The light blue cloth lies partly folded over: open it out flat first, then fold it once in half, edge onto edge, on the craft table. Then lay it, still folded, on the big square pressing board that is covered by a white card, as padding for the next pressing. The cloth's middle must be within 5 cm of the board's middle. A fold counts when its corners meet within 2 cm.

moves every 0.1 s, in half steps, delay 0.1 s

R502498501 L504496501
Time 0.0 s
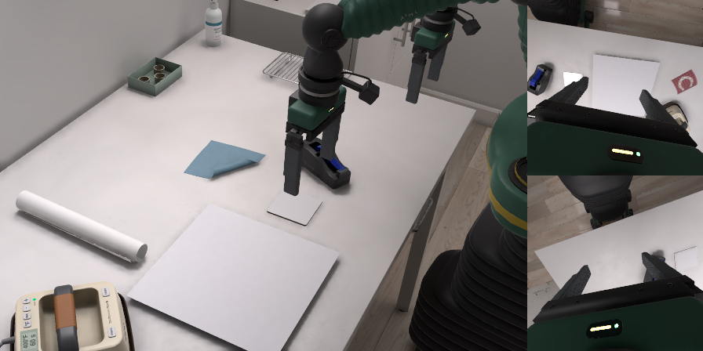C538 R597694581500600500445500417110e665587581 L527679483500600500445500417110e602590493

B500501496
L502496501 B500505487
B500510475
B500515463
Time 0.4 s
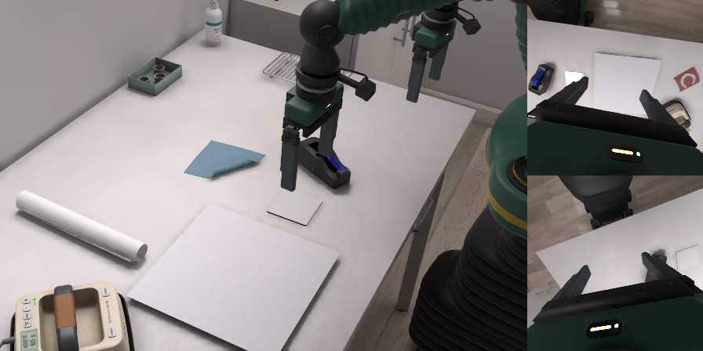C538 R598694583500600500441500419110e666587579 L524679488500600500441500419110e599591494

B500519452
B501523443
B501526436
B501528430
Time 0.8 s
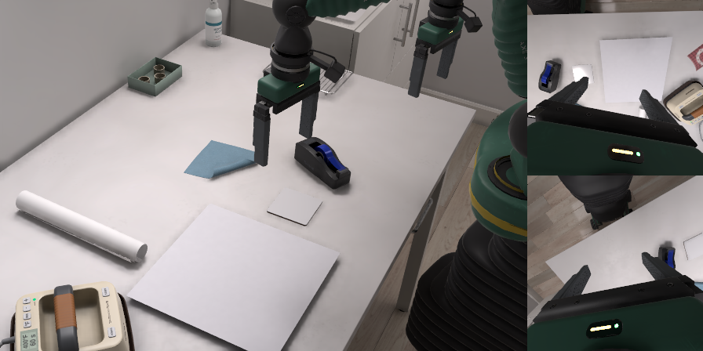C538 R602694588500600500428500430110e668587572 L513679506500600500428500430110e588591500

B502529426
B502529426
B501528427
B501527431
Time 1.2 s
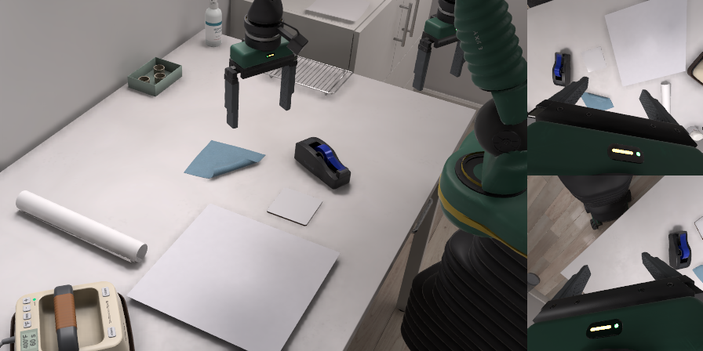C538 R609694593500600500414500448110e670587563 L504679534501600500414500448110e576591511

R506496500 B501525437
B501522444
B501518454
B500514465
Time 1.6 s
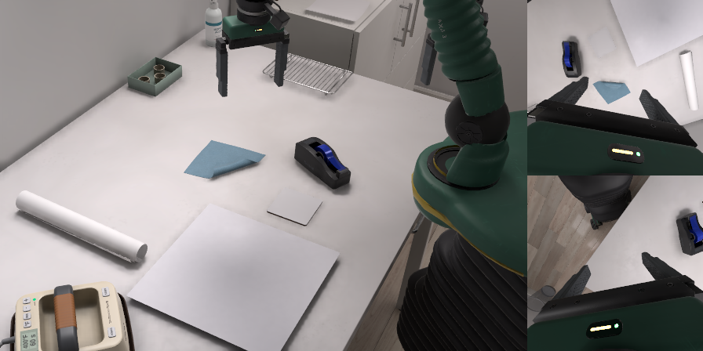C538 R615694596500600500406500465110e671587556 L501679557500600500406500465110e568590521

B500509477
B500504489
hold
hold
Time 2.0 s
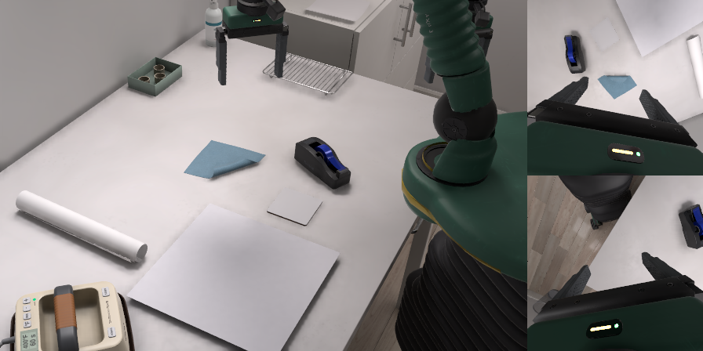C538 R617694596500600500405500468110e671587554 L501679561500600500405500468110e567590523

hold
hold
hold
L498504499500492500497
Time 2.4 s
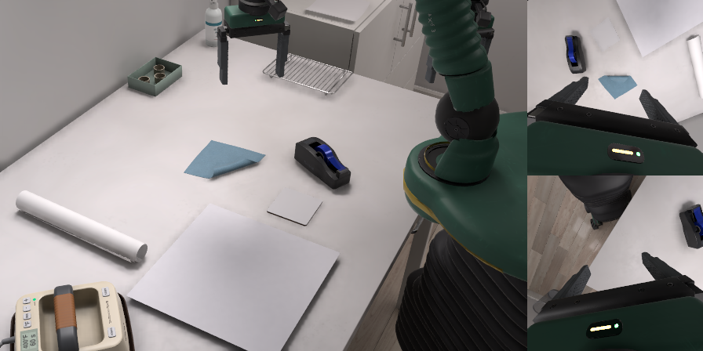C538 R617694596500600500405500468110e670587554 L501679561500600500405500467110e567590523

L495512502500484500489
L489522507500472500500
L487530508500460500492
L482536511500454500500
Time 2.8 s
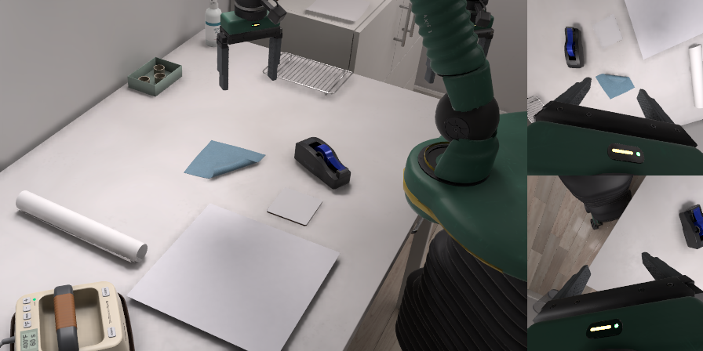C538 R617694596500600500405500468110e670587554 L498685563501600500416500446091e564593526

L481540512501450503491
L480542510501448503500
L482542511500448500491
L479542512500448500500
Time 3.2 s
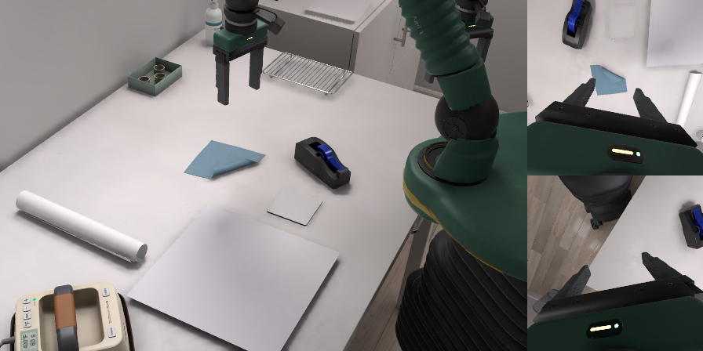C538 R617693596500600500405500468110e670587554 L493695566501600500442500418073e559597531

L479542512501448503491
L479542512501448503500
L479540512499448502491
L481540512500448500500
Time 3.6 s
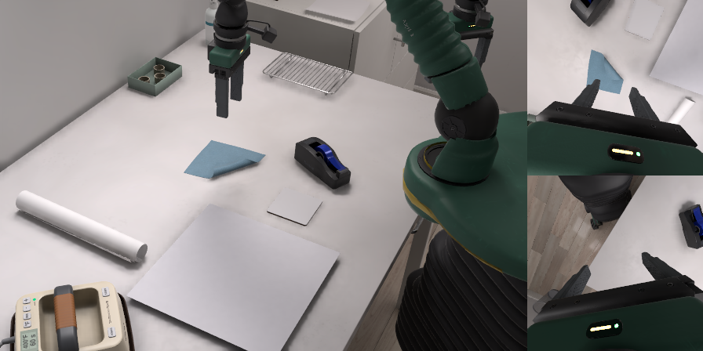C538 R617693596500600500405500468110e670587554 L489704568501600499473500404055e554604537

L480540510502448501491
L479542512501448503500
L481542512501448503492
L481542512501450503500
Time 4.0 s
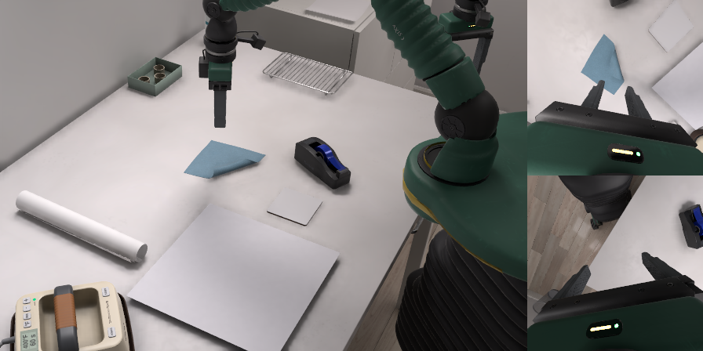C538 R617693596500600500405500468110e670587554 L484713571501600500512500401037e549611543

L480540510500450500493
L482536511500454500500
L484532509501460503500
L490522505501472503500
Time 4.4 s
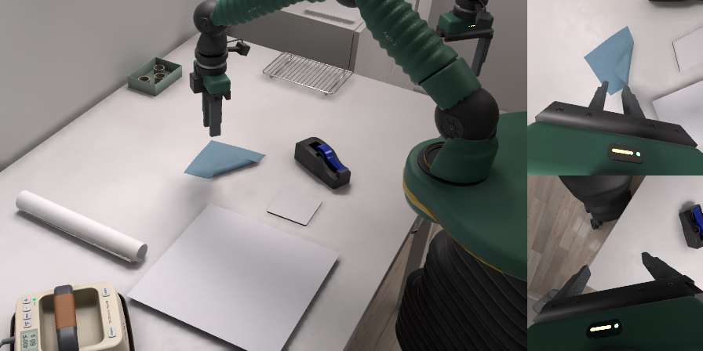C538 R616694596500600500405500468110e671587554 L479723573501600500547499412030e545619547

L495510502501482503500
L500502500
L502498501500498500497
hold
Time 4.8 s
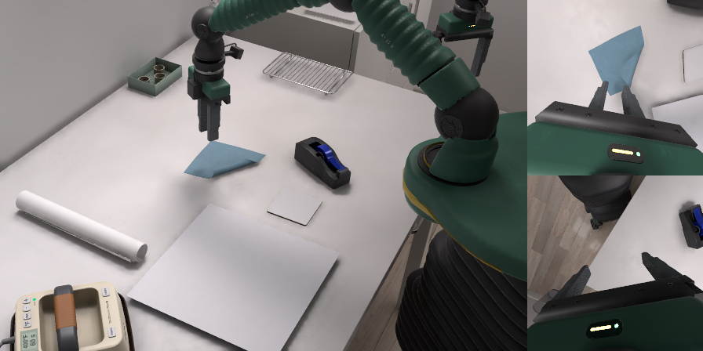C538 R617693596500600500405500468110e671587554 L479724574500600500552500415030e544621548

L503496499
hold
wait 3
L504494499
L505492498
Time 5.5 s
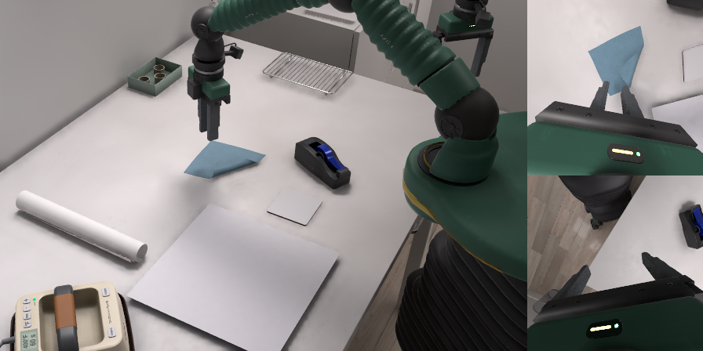C538 R617694596500600500405500468110e670587554 L479724574500600500552500415027e545621548

hold
hold
hold
L511518499
